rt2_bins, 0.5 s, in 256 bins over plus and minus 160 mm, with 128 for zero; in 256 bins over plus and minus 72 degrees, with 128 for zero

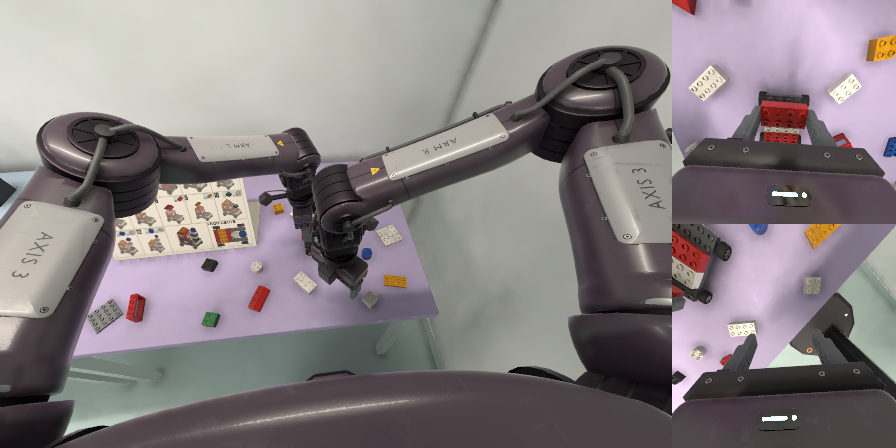R 365 -43 133, 0 0 -100, -74 -67 1, 80. L 562 28 84, 0 0 -100, 100 1 0, 63. Base. Camera 130 -9 666, 60 -7 -80, -12 -99 0

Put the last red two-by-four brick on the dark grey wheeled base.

0 128 128 128 128 128 128 70 129 127 112 128 128 128 140 128 128 128
